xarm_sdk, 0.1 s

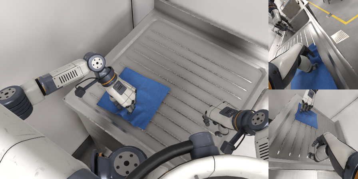R 216 -453 83, -1 -1 -100, 88 48 -1, 14, tips 15 26 124, 15 67 126, 6 43 74, -10 40 66, -21 39 59. L 355 -181 21, -1 0 -100, 66 75 -1, 16, tips 15 -25 124, 15 -68 125, 6 -43 74, -10 -41 66, -22 -39 59. Camera -58 -207 846, 51 -2 -86, -13 -99 -5
right.set_servo_cartesian([215.6, -453.1, 83.3, -179.4, 0.3, 118.9])
right.set_gripper_position(122)
right.move_thumb(14.8, 26.4, 124.3)
right.move_index(15.2, 67.1, 125.8)
right.move_middle(6.1, 43.2, 74.4)
right.move_ring(-10.1, 39.9, 66.1)
right.move_little(-21.0, 39.0, 59.3)
left.set_servo_cartesian([354.8, -181.0, 21.2, -179.7, -0.2, 138.5])
left.set_gripper_position(139)
left.move_thumb(15.2, -25.1, 124.3)
left.move_index(15.2, -68.1, 125.5)
left.move_middle(6.3, -43.5, 74.0)
left.move_ring(-9.9, -40.6, 66.3)
left.move_little(-21.5, -39.3, 59.2)

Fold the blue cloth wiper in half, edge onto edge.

right.set_gripper_position(125)
right.move_thumb(14.7, 26.1, 124.7)
right.move_index(15.1, 67.2, 125.8)
right.move_middle(5.9, 43.3, 74.8)
right.move_ring(-10.2, 40.0, 65.8)
right.move_little(-20.6, 39.0, 59.1)
left.set_servo_cartesian([355.1, -180.4, 19.0, -179.7, -0.1, 138.5])
left.set_gripper_position(143)
left.move_thumb(15.4, -25.3, 124.4)
left.move_index(15.1, -68.4, 125.5)
left.move_middle(6.2, -43.4, 74.0)
left.move_ring(-9.9, -40.6, 66.4)
left.move_little(-21.3, -39.3, 59.2)
